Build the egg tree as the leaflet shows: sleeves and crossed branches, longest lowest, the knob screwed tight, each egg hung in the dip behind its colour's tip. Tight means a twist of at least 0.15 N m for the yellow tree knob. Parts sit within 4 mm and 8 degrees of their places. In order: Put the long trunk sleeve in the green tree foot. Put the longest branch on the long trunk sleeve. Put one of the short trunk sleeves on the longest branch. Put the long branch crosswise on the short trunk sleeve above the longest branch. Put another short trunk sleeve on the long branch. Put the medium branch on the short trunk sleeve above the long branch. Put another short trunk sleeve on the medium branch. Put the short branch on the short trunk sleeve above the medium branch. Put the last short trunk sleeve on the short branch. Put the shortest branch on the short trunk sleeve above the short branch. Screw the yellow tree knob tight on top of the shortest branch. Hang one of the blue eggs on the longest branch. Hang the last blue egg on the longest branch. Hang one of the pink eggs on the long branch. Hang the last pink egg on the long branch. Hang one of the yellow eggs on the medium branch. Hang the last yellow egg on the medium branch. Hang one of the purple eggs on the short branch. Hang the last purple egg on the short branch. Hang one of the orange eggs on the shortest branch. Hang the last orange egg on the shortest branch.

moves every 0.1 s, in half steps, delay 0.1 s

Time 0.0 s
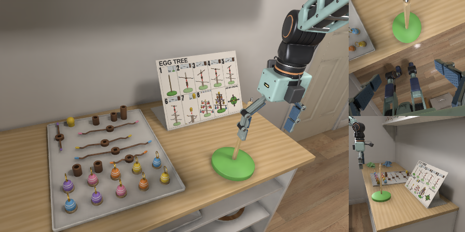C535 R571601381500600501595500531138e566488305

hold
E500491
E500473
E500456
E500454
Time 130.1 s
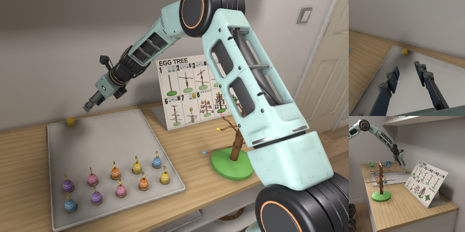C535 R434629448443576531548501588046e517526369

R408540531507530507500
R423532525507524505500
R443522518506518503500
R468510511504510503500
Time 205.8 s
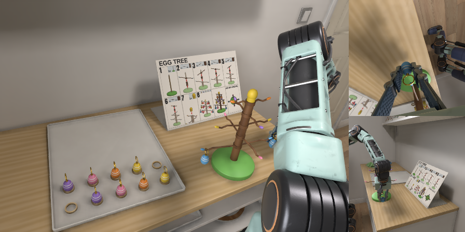C535 R607646429464593488530500405027e575543384

R460514486
R463514488
R473516490
R483514493
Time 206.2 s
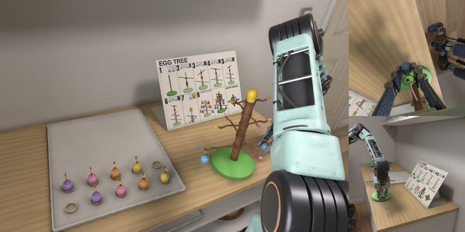C535 R600649426464593489529500404027e569539384

R490508497
hold
hold
hold
R500502500500502500517
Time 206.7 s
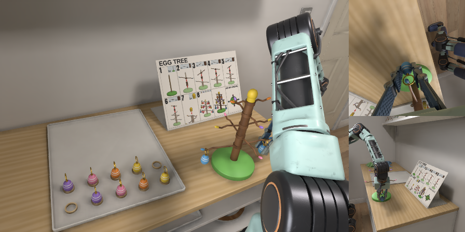C535 R598650426464593489530500404027e567539384

R500500500
R502500500500500500500
hold
R500500500
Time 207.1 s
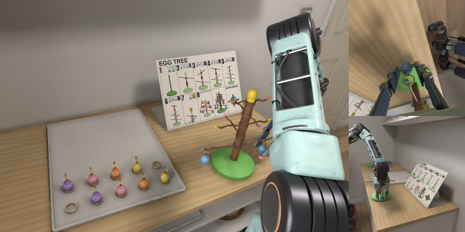C535 R598650426464593489529500404044e568539384

R500498500
R506486503
R514466504
R521444507
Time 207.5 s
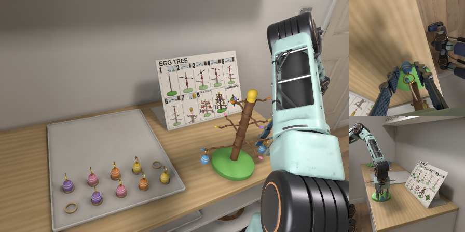C535 R599648426464593489529500404044e568539384

R529424508
R528420500
R519436481500498500500
R503456456500496500500e485458480
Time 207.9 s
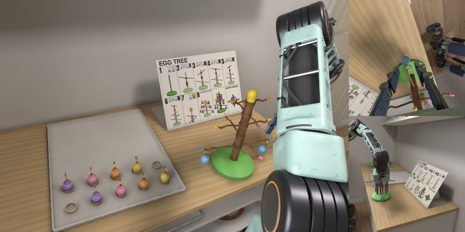C535 R604633426464593489529500404044e570533381

R491472428498494500500e474450474
R481482410498494500500e471442467
R479486400500494500500e472440459
R477486395500492500500
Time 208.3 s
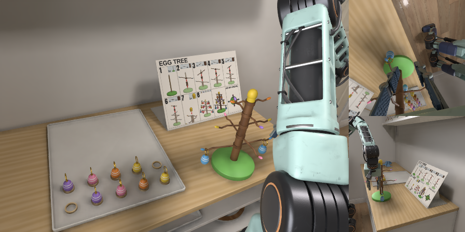C535 R602627410465593488532500405044e565521374

R476486393498492502500
R476484393496492501500
R475484395498492500500
R469484396498492500500
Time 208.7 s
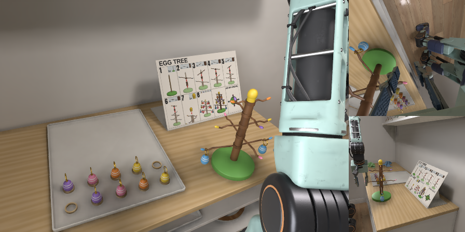C535 R596624387465593486537501407044e560508363

R461484399498492500500
R447482411498490500500
R430480425498490500500
R414480442496490499500e468456416
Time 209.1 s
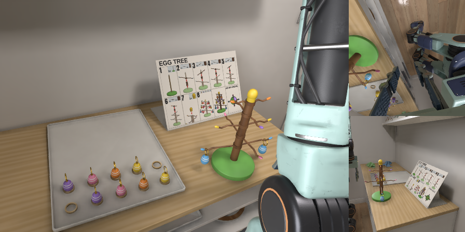C535 R586621366466593485543501410044e556496347

R402482465496490499500e472464419
R394484490498490500500e480474428
R394486508500490502500
R397486523500492502500
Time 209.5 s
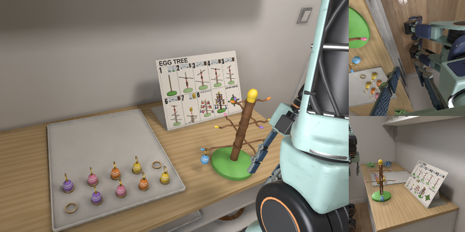C535 R564617361468593482550500413044e550488329

R398488535500494502500
R397488541500494502500
R399490541500494502500
R397490541500494502500
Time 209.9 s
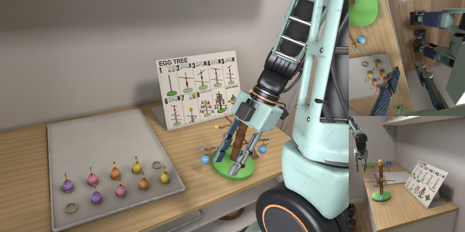C535 R542615368469593479554499416044e547487324

R396490543500494502500
R399490541502494502500
R399490541502494502500
R397490541500494502500
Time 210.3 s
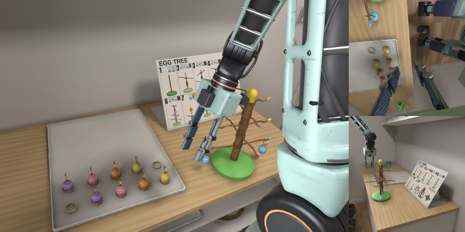C535 R520612377470593478559499419044e539489327

R397496541500494502500
R398508535502496502500
R399524527502496502500
R409546517502496502500e439536531
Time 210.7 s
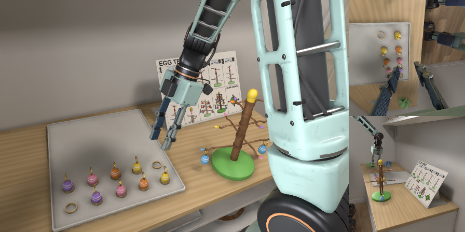C535 R498613385472593476562499422044e529493333

R420568504502496502500
R436584492
R454592483
R468588481
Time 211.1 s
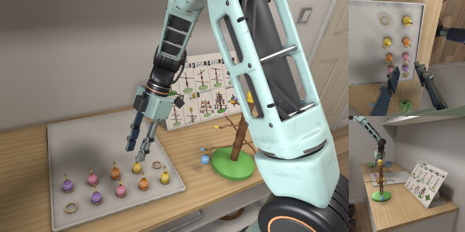C535 R482628385472593475564499424044e516501340

R478574483
R487548490
R495520495
hold
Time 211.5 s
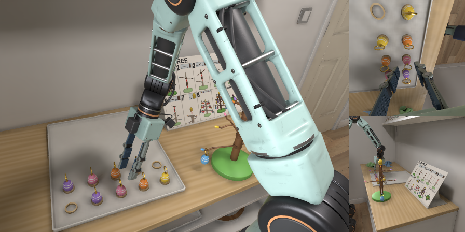C535 R478641382472593476564500423044e510508345

hold
hold
R493524495
R486546488500502500500
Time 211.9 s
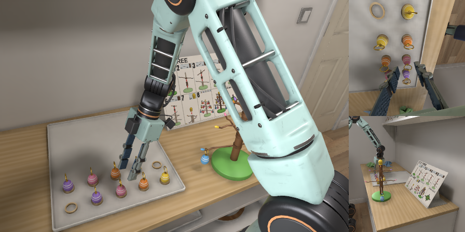C535 R477642382471593476564500423044e510508345

R480560483500504500500
R480558483
R484550485500502500500
R489538490
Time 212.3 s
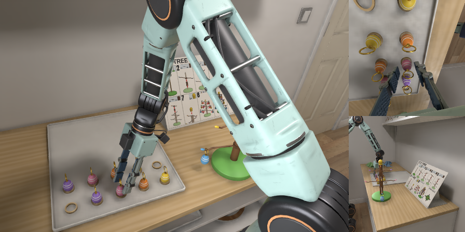C535 R473654379471593476563500422044e505514349

R495518495
R498504500
hold
hold
R502500500500500500473
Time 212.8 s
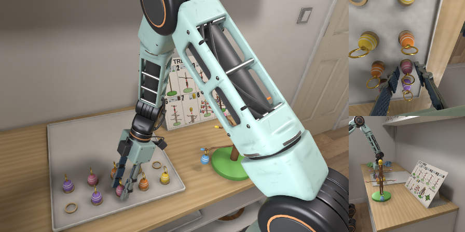C535 R472658378471593477562500422044e503517351

hold
R500500500
hold
hold
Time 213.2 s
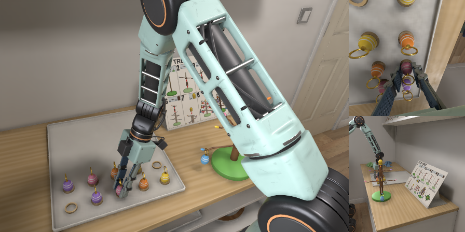C535 R472658378471593477562500422028e504517351

hold
hold
hold
R500470502
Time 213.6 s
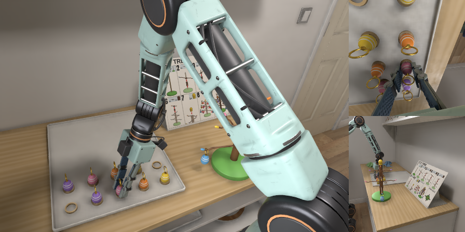C535 R472658378471593477562500422027e504517351

R501442506500498500500e511468469
R505434523500492500500e510472475
R508442544498484500500e509488495
R512452569498476500500e507508519
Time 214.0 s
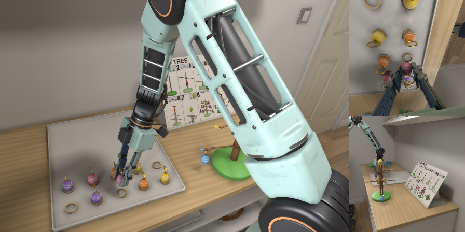C535 R473647381472593476565500424027e506512347

R517458588500470500500e507524535
R522462596500466502500e505534545
R524464597500466502500
R530466596500464500500
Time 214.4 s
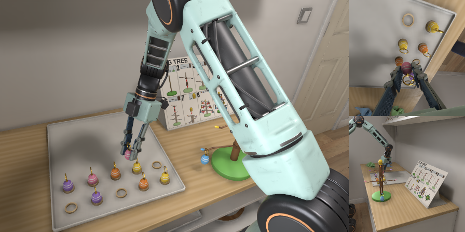C535 R477637400478593469581500441027e507516353

R541470591500464500500
R550476584500464502500
R557480579502464502500
R562486572502464500500
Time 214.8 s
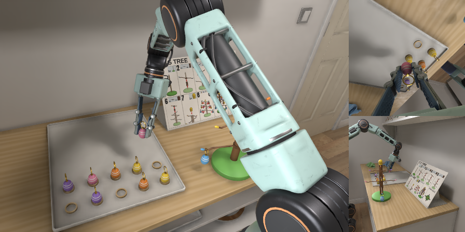C535 R485631417486593465593500462027e510526365

R569490565500462500500
R580496559500462500500
R587500554500464500500
R594504547500466500500
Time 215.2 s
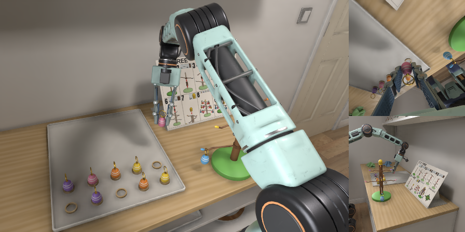C535 R503629433498593462600500493027e517536375

R597510539500466500500
R600512533502466500500
R602514532502466500500
R605514530500466500500
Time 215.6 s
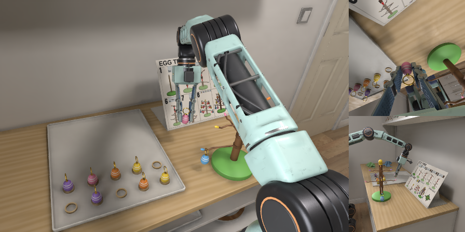C535 R525630441507593463598500519027e526542382

R603514530500466500500
R600514531502466498500
R595514528502468498500e525516512
R579512524500474500500
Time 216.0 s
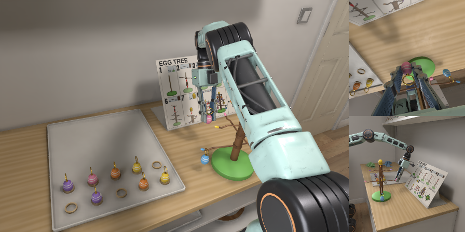C535 R547634447516593466590501543027e534546386

R560508517500480500500
R533504509
R508500503502496498500
hold
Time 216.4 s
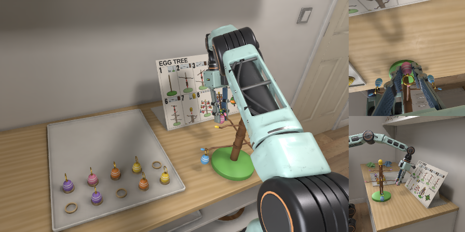C535 R558635450520593468584501554027e539549388

hold
R506504485
R512508472500498500500
R511510465
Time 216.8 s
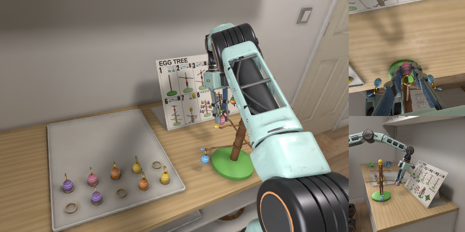C535 R558635449520593468584500554027e538547387

R509512467
R508512475
R507512483
R503508492
